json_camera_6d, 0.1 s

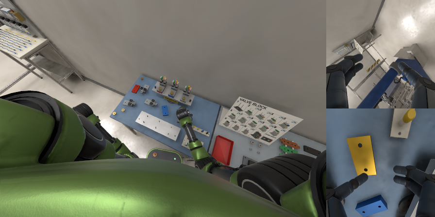R 153 82 983, 0 44 90, -25 87 -42, 51, tips 0 -35 131, 12 34 133, -12 34 133. L -520 50 670, -66 -18 73, -1 97 23, 79, tips 0 49 146, 12 -47 147, -12 -47 147. Base. Camera 958, 0 -44 -90
{"right": {"position": [0.153, 0.082, 0.983], "rotation": [0.969, 0.224, -0.105, -0.247, 0.871, -0.424], "gripper": 0.051, "thumb": [0.000, -0.035, 0.131], "index": [0.012, 0.034, 0.133], "middle": [-0.012, 0.034, 0.133]}, "left": {"position": [-0.520, 0.050, 0.670], "rotation": [0.751, -0.147, 0.643, -0.010, 0.972, 0.235], "gripper": 0.079, "thumb": [0.000, 0.049, 0.146], "index": [0.012, -0.047, 0.147], "middle": [-0.012, -0.047, 0.147]}, "base": [0.000, 0.000, 0.000]}

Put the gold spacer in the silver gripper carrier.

{"right": {"position": [0.179, 0.076, 0.995], "rotation": [0.971, 0.211, -0.107, -0.237, 0.876, -0.420], "gripper": 0.051, "thumb": [0.000, -0.035, 0.132], "index": [0.012, 0.034, 0.133], "middle": [-0.012, 0.034, 0.133]}, "left": {"position": [-0.519, 0.050, 0.669], "rotation": [0.751, -0.147, 0.644, -0.011, 0.972, 0.235], "gripper": 0.080, "thumb": [0.000, 0.049, 0.146], "index": [0.012, -0.048, 0.147], "middle": [-0.012, -0.048, 0.147]}, "base": [0.000, 0.000, 0.000]}
